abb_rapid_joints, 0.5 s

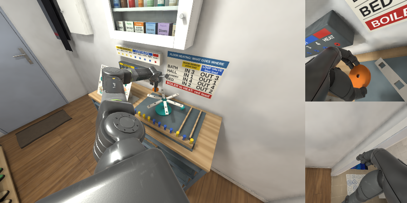R joints 126 23 -75 55 -99 101 -149, 540 -176 609, -1 0 -100, 100 0 -1, 96, tips 15 -12 123, 21 106 124, 4 106 125, -13 107 122, -28 104 102. L joints 62 87 -77 67 66 -48 51, 376 759 134, 0 0 -100, -53 -85 0, 51, tips 15 -14 124, 23 -79 125, 6 -79 125, -10 -41 58, -21 -40 53. Torso joints 396. Base. Head 65 40. Camera 27 80 637, 32 69 -65, 90 -43 0
T_ROB_R: MoveAbsJ [125.9,22.9,-75.3,55.3,-98.7,101.3,-148.6], vmax, fine, tool0;
T_ROB_R: g_MoveTo 96.0;
T_ROB_R: Set_thumb [15.0,-11.9,123.1];
T_ROB_R: Set_index [21.1,105.6,124.2];
T_ROB_R: Set_middle [4.0,106.2,125.3];
T_ROB_R: Set_ring [-12.5,106.7,121.6];
T_ROB_R: Set_little [-28.2,104.3,102.2];
T_ROB_L: MoveAbsJ [61.8,87.5,-77.1,66.8,65.8,-48.1,51.2], vmax, fine, tool0;
T_ROB_L: g_MoveTo 50.7;
T_ROB_L: Set_thumb [14.9,-13.6,124.4];
T_ROB_L: Set_index [23.4,-79.3,125.2];
T_ROB_L: Set_middle [5.7,-79.4,125.0];
T_ROB_L: Set_ring [-9.7,-40.9,58.2];
T_ROB_L: Set_little [-21.3,-39.8,53.3];
Set_torso [395.6];
Set_base [0.0,0.0,0.0];
Set_head [64.8,40.5];

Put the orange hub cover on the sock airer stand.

T_ROB_R: MoveAbsJ [125.9,22.7,-75.3,55.1,-98.8,101.2,-148.6], vmax, fine, tool0;
T_ROB_L: MoveAbsJ [62.6,96.6,-72.5,101.8,56.5,-61.7,67.7], vmax, fine, tool0;
T_ROB_L: g_MoveTo 36.1;
T_ROB_L: Set_thumb [16.0,-32.1,121.7];
T_ROB_L: Set_index [23.0,-70.9,124.2];
T_ROB_L: Set_middle [5.5,-70.6,123.0];
T_ROB_L: Set_ring [-9.7,-41.9,56.0];
T_ROB_L: Set_little [-21.3,-40.7,51.7];
Set_base [0.0,0.1,0.0];
